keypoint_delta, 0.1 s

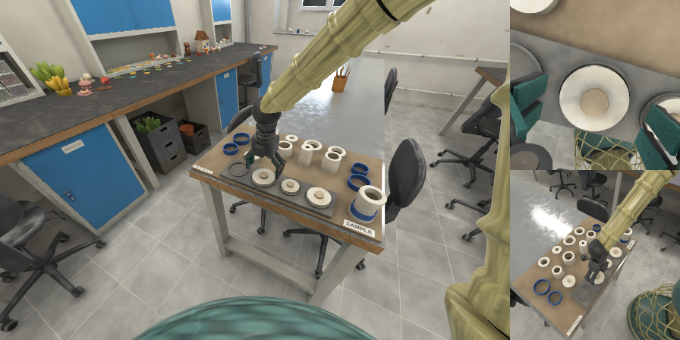R 35 462 517, 0 100 1, 88 0 -47, 106. Base. Camera 1401, 0 67 74, 100 0 0

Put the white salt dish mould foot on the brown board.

R500501500501501500501500500 B500500500
